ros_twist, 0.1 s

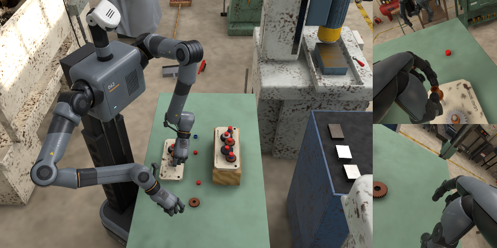R 509 -221 117, 0 0 -100, 99 12 0, 43, tips 17 6 120, 27 87 121, 6 44 75, -13 40 67. L 356 9 84, -25 -19 -95, -66 75 2, 2, tips 17 -32 107, 25 -57 109, 6 -45 64, -13 -42 57. Base. Camera 1051 -772 1358, -44 56 -70, 82 57 -5

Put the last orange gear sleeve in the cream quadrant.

right_twist: {linear: {x: 0.000, y: 0.000, z: 0.000}, angular: {x: 0.00, y: 0.00, z: 0.00}}
right_gripper: {position: 0.043}
right_thumb: {thumb_x: 0.000, thumb_y: 0.000, thumb_z: 0.000}
right_index: {index_x: 0.000, index_y: 0.000, index_z: 0.000}
right_middle: {middle_x: 0.000, middle_y: 0.000, middle_z: 0.000}
right_ring: {ring_x: 0.000, ring_y: 0.000, ring_z: 0.000}
left_twist: {linear: {x: 0.000, y: 0.000, z: 0.000}, angular: {x: 0.00, y: 0.00, z: 0.00}}
left_gripper: {position: 0.000}
left_thumb: {thumb_x: 0.000, thumb_y: 0.000, thumb_z: 0.000}
left_index: {index_x: 0.000, index_y: 0.000, index_z: 0.000}
left_middle: {middle_x: 0.000, middle_y: 0.000, middle_z: 0.000}
left_ring: {ring_x: 0.000, ring_y: 0.000, ring_z: 0.000}
cmd_vel: {linear: {x: 0.000, y: 0.000}, angular: {z: 0.00}}
